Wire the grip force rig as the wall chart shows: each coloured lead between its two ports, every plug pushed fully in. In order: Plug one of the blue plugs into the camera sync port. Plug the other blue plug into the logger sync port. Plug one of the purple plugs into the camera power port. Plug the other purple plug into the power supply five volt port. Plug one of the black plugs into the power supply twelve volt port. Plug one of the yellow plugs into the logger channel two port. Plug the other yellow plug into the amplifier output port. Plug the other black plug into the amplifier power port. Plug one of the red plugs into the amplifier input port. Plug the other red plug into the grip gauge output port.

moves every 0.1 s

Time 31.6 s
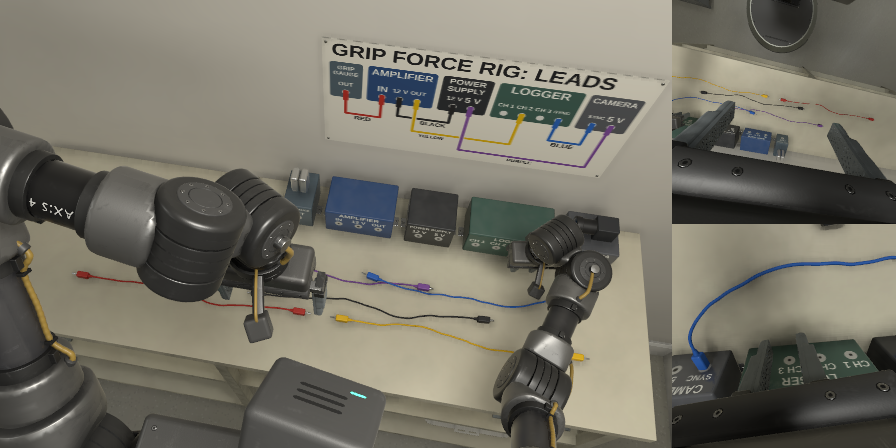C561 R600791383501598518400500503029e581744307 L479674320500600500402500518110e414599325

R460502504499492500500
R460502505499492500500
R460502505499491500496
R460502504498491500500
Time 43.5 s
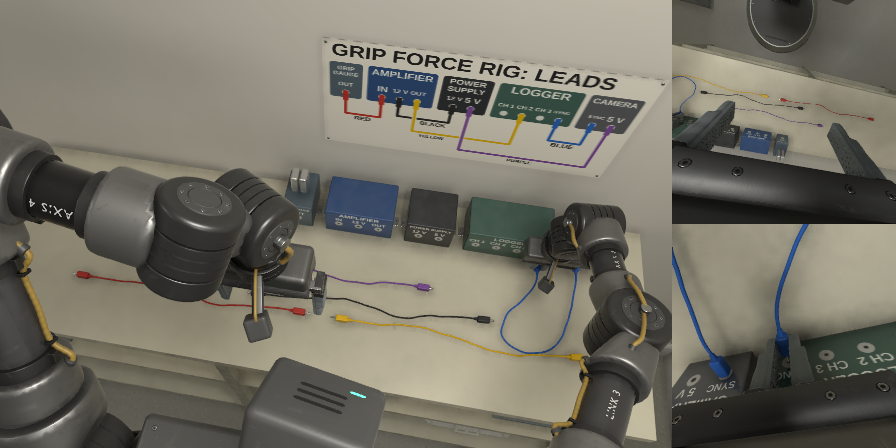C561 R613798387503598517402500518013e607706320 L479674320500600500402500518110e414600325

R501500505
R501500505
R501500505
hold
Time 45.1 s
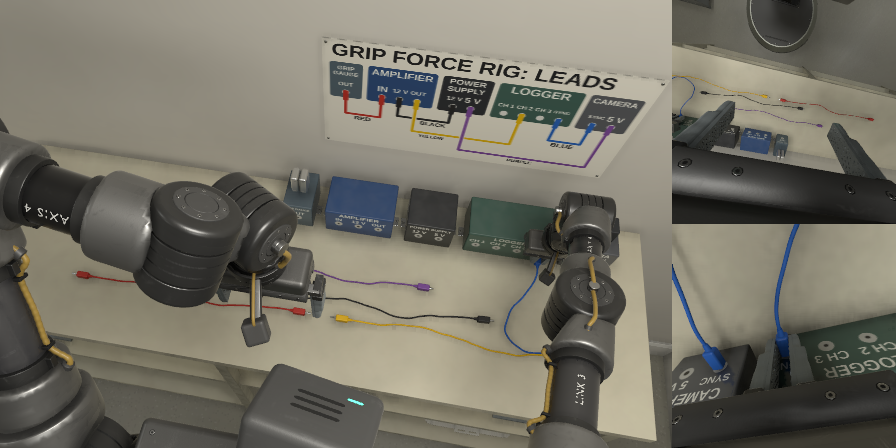C561 R614798391503599516402500518013e592706328 L479674319500600500402500518110e414600325

hold
R503501510
hold
hold
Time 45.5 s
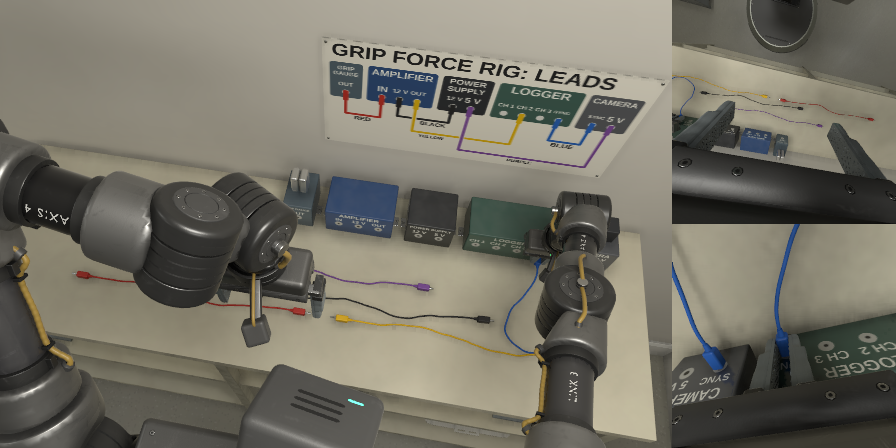C561 R614798391503599515402500518013e590706330 L479674319500600500402500518110e414600325

hold
R501503508e507500497
R501502506e518500491
R499503503
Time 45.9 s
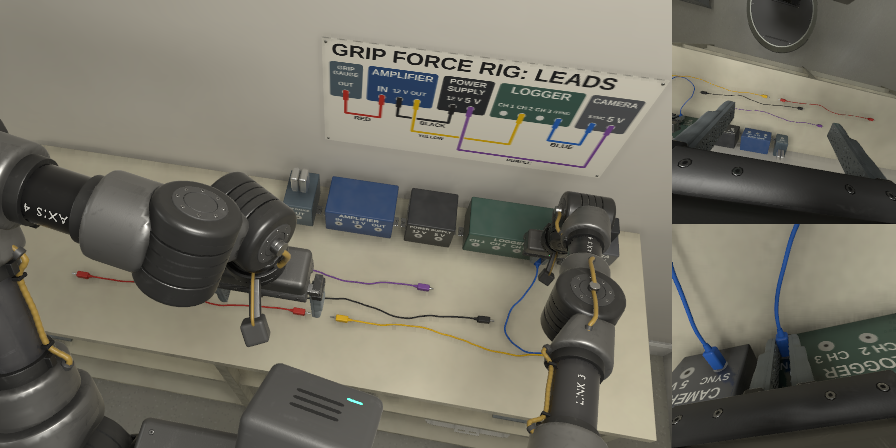C561 R614798391504599516402501518013e592706328 L479674319500600500402500518110e414599325

R500501501e526510482
R500501499
R499500497
hold
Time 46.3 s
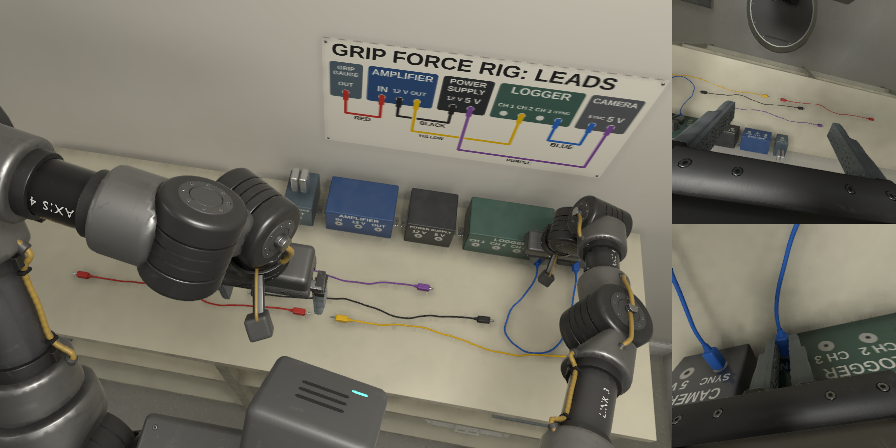C561 R614798391504598517402500518013e601709323 L479674321500600500402500518110e414599325

hold
hold
R500500497
hold
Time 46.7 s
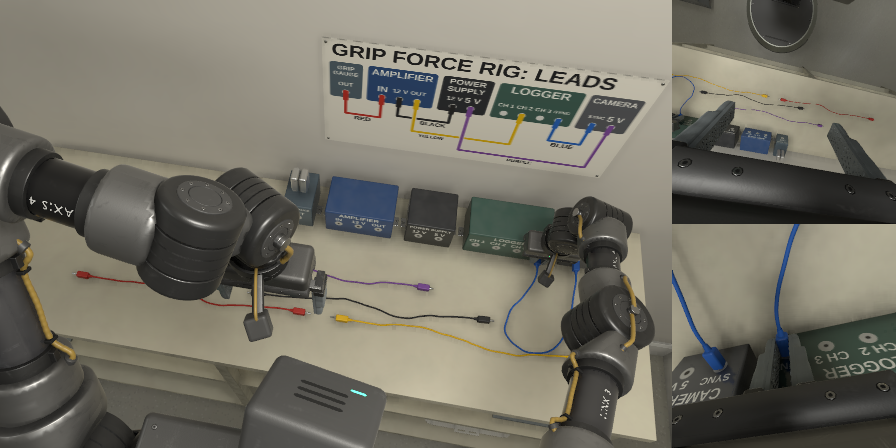C561 R614798391503598518402500518013e602709322 L479674321500600500402500518110e414599325

R499500497499500500516
R499500497499500500500
hold
hold
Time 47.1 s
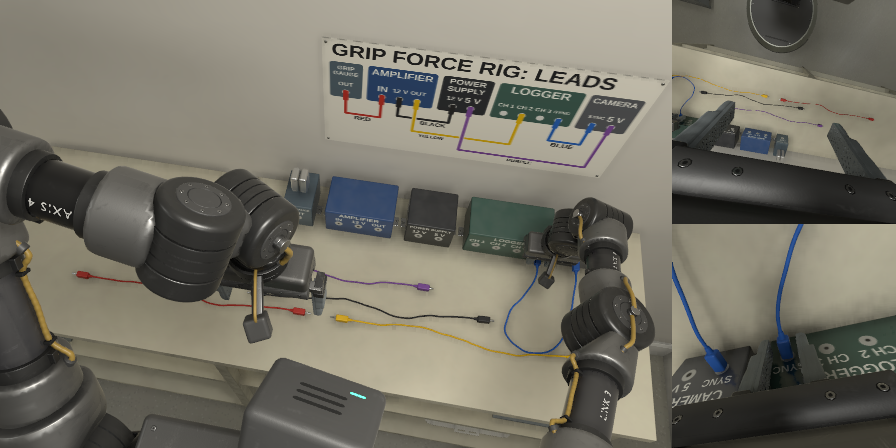C561 R614798390503598517402500518029e602709322 L479674320500600500402500518110e414599325

R500497500
R500492500
R500487499
R500485498
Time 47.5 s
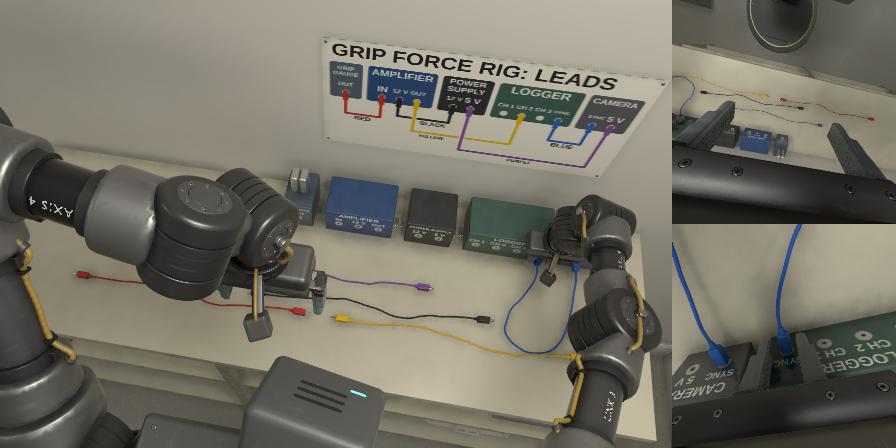C561 R614795390503598517402500518029e604709321 L479674320500600500402500518110e414599325

R500488498
R500493499
hold
hold
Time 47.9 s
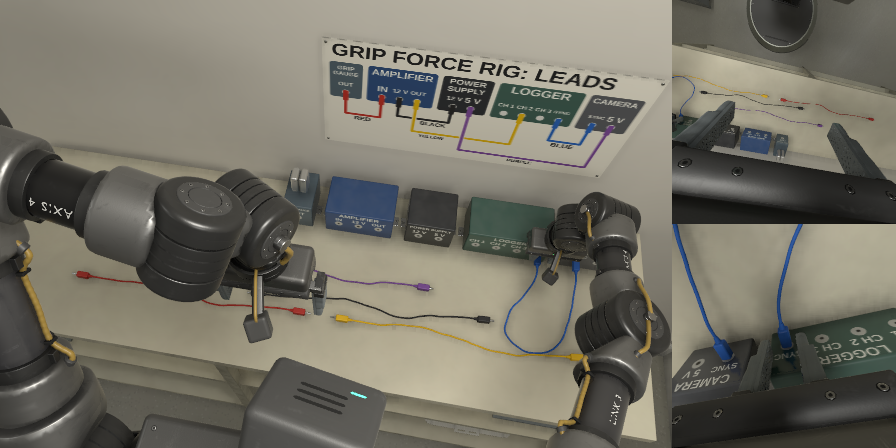C561 R614793389503598517402500518029e606708320 L479674320500600500402500518110e414599325

hold
hold
Re500507497
Re499512496
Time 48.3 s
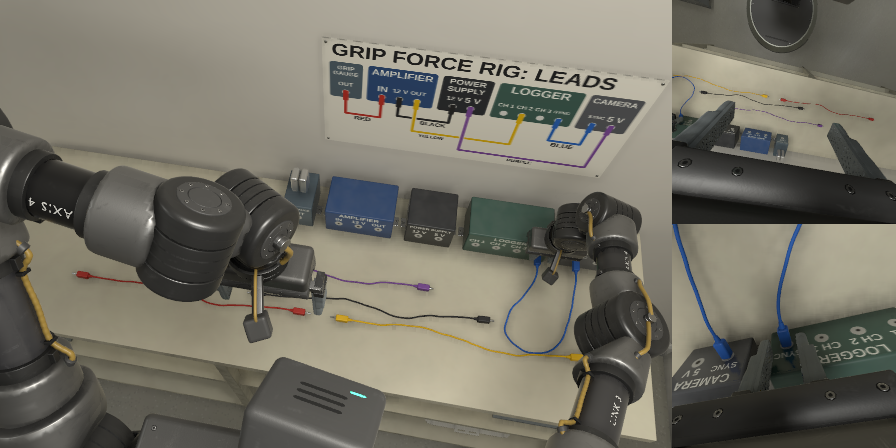C561 R614792390503598517402500518029e606708320 L479674320500600500402500518110e414599325

Re498514495
Re497513495
Re497513495
Re497514494
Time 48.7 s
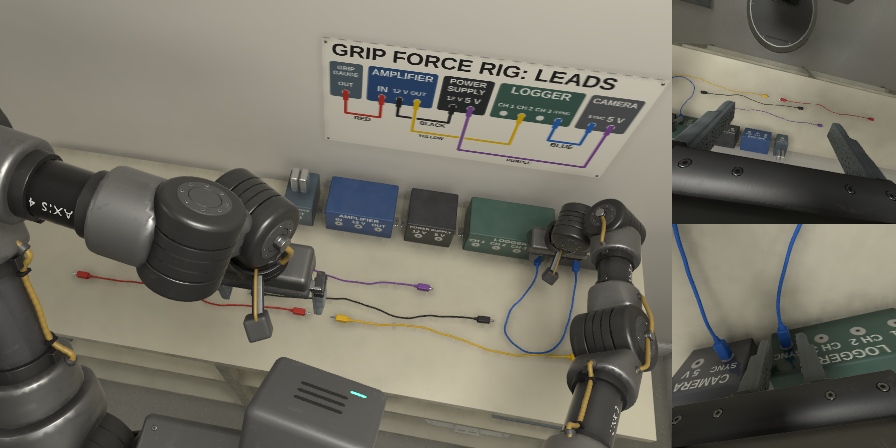C561 R614793389503599517402500518029e605713318 L479674320500600500402500518110e414599325

Re497515494
Re496516494
Re495516494
Re493517493
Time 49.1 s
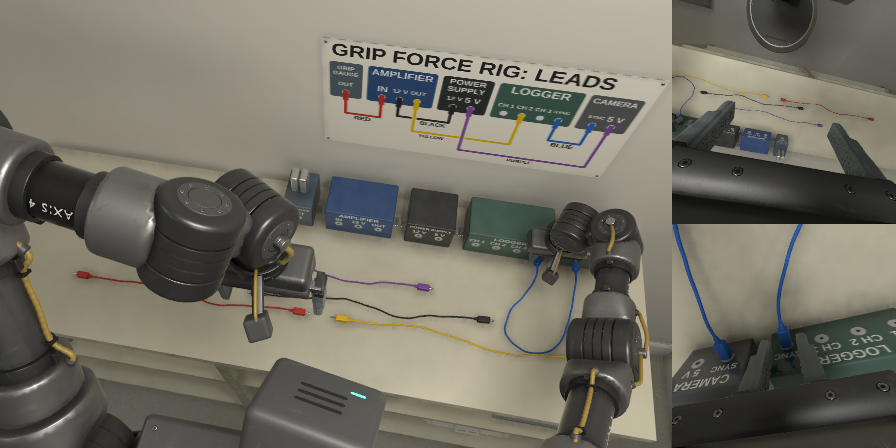C561 R614793389503598517402500518029e603719316 L479674320500600500402500518110e414600325

Re492518493
Re490518493
Re489519494
Re488519494
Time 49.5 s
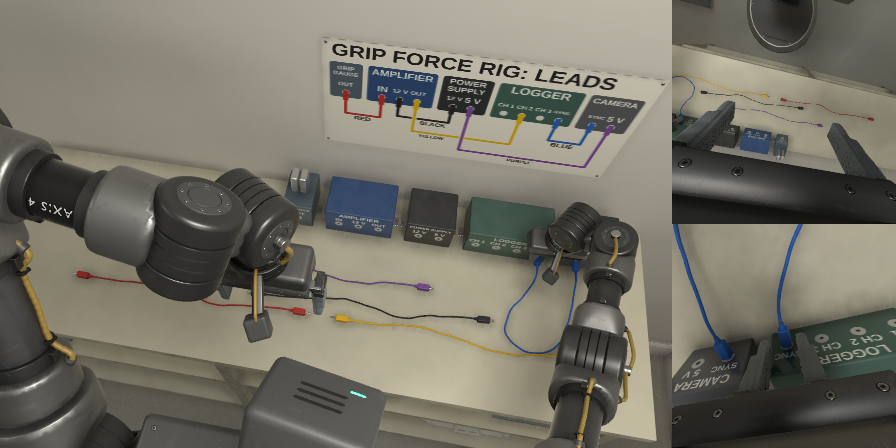C561 R614792390503598517402500518029e600725314 L479674320500600500402500518110e414599325

Re486520494
Re485519494
Re484518494
Re483517495
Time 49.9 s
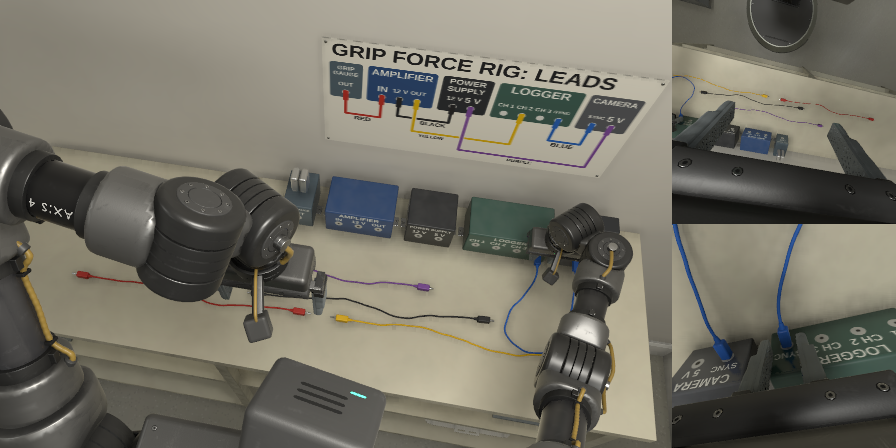C561 R614793389503599517402500518029e595732312 L479674320500600500402500518110e414599325

R497500499501501500500e483518493
R490498495502503499500
R483497491504507499500
R475495487505510498500
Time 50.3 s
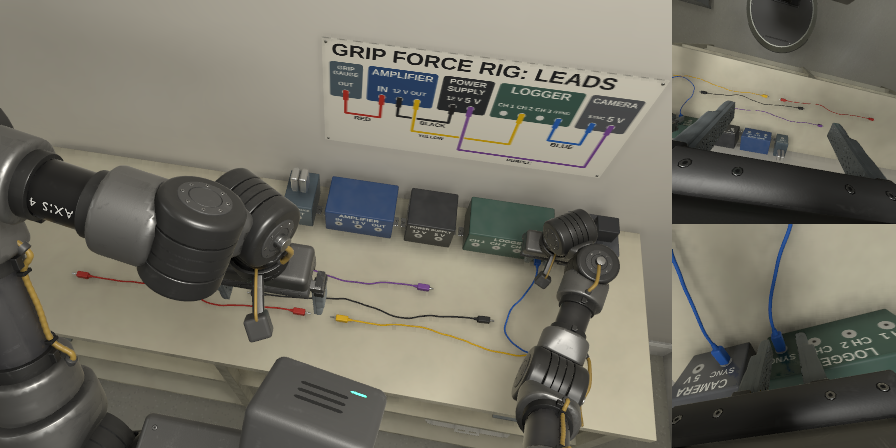C561 R610792387504598520403500524029e588740308 L479674320500600500402500518110e414599325

R470496486505513498500
R468497489503514499500
R469499492502515499500
R470500495501515500500
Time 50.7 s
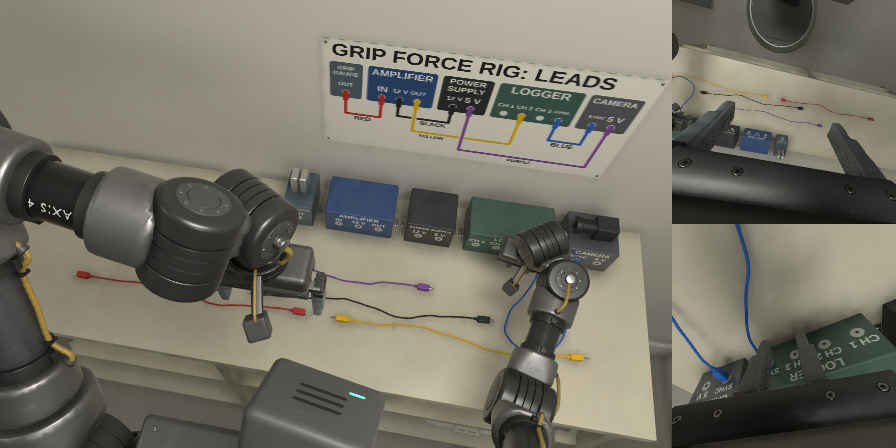C561 R598791383510597523409500541029e577750301 L479674320500600500402500518110e414599325

R470502496500516500500
R470502496500516500500
R470502496500516500500
R472502496500516499500
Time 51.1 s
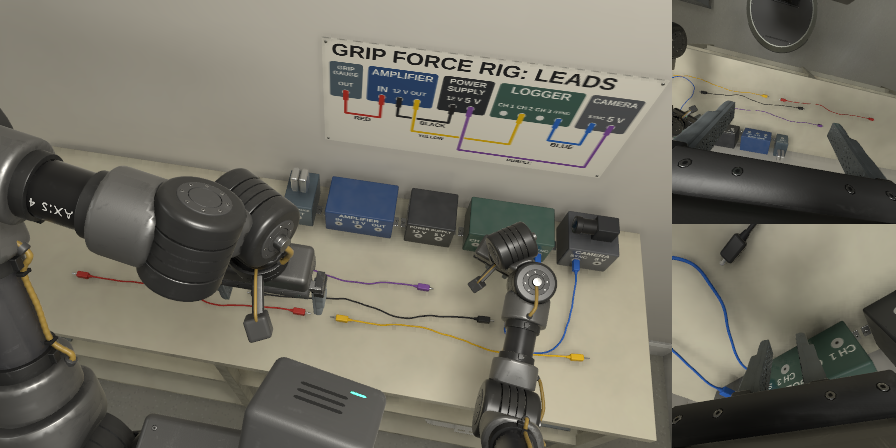C561 R587791382515597520419500559029e572754298 L479674320500600500402500518110e414599325

R473501498501517500500
R473502498500517500500
R473502498500517500500
R474502499500517500500
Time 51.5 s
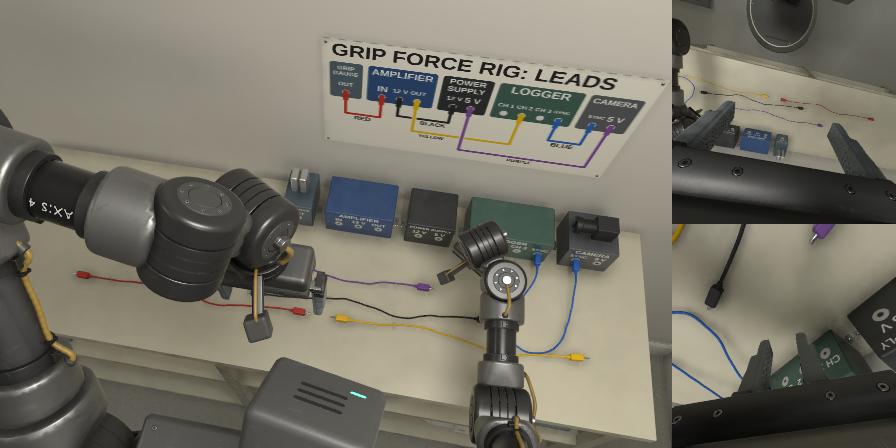C561 R577792381520597517435500576029e569754298 L479674320500600500402500518110e414599325

R476502499500517500500
R478503499500517500500
R478503498500516500500
R479503497500516500500
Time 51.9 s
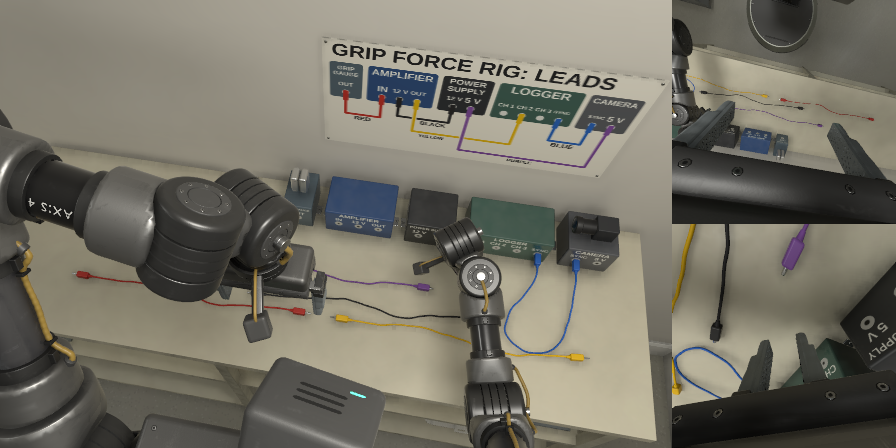C561 R569793380523597513451500587029e567754299 L479674320500600500402500518110e414599325

R480503497500516500500
R481503497500516500500
R481503497500516500500
R481504497500516500500
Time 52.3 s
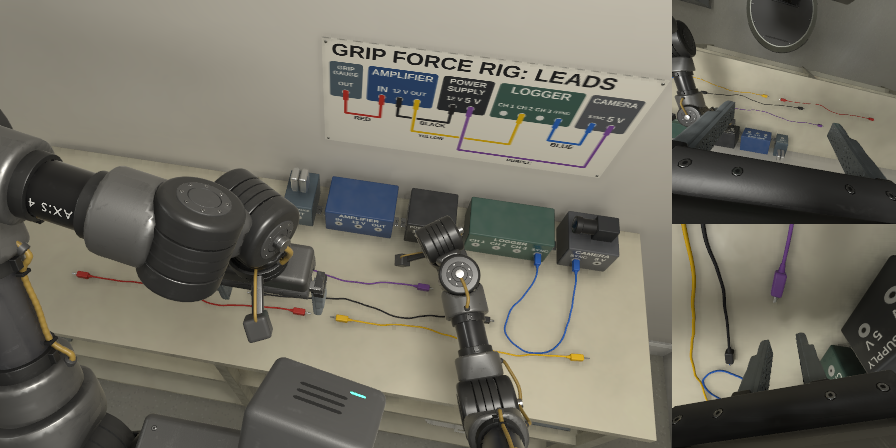C561 R561794379525597507473500596029e564753301 L479674320500600500402500518110e414599325

R482506497500517500500
R484506497500517500500
R485506498500516500500
R485506498500516500500
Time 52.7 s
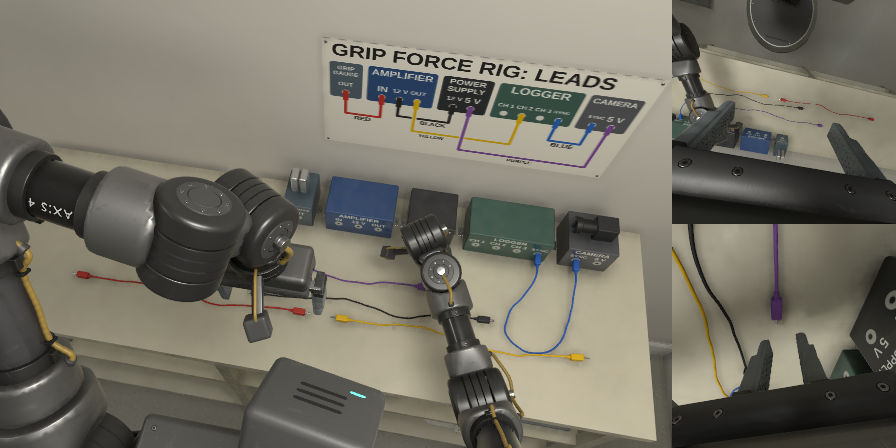C561 R554797378526597501495500600029e561752303 L479674320500600500402500518110e414599325

R485506498500516500500
R488506497500514500500
R490505498501512500500
R493504499500509500500
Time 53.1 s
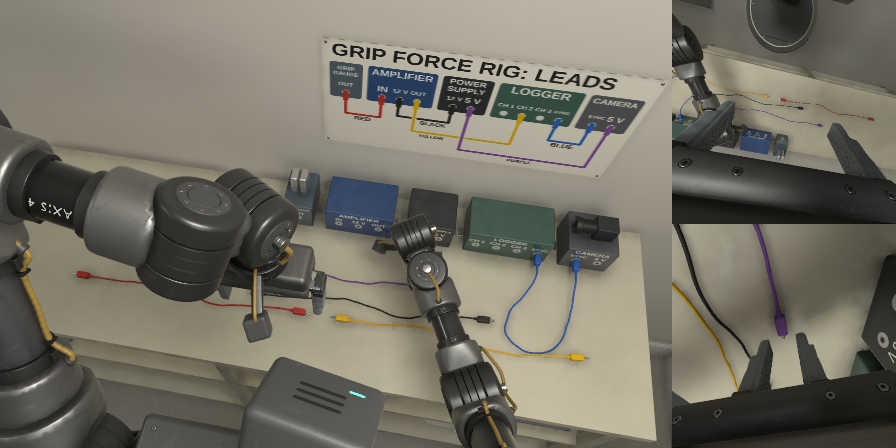C561 R550799378526596497513500599029e558751305 L479674320500600500402500518110e414599325

R494502500500506500500
R497501500500503500500
hold
hold
